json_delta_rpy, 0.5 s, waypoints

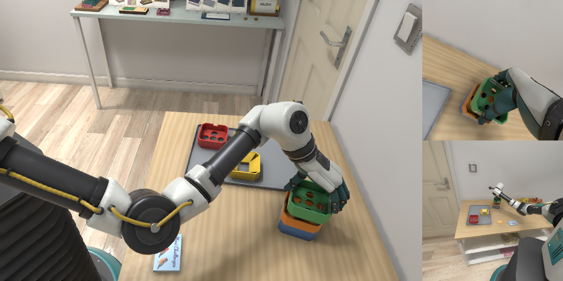R 483 -634 112, 1 0 -100, 27 -96 0, 91, tips 16 -10 124, 21 97 127, 4 94 126, -12 94 122, -27 92 107. Base. Camera -10 -652 632, 64 40 -66, 56 -83 4

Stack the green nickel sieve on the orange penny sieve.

{"arm": {"position": {"x": 1.8, "y": 7.8, "z": -0.3}, "rotation": {"roll": 6.3, "pitch": -4.0, "yaw": 0.6}, "grip": 0.78, "thumb": {"thumb_x": -2.0, "thumb_y": 32.0, "thumb_z": 4.0}, "index": {"index_x": 0.2, "index_y": -14.1, "index_z": 1.9}, "middle": {"middle_x": 0.0, "middle_y": -14.0, "middle_z": -1.0}, "ring": {"ring_x": 0.6, "ring_y": -6.3, "ring_z": 0.4}, "little": {"little_x": 0.0, "little_y": -0.3, "little_z": 0.1}}}
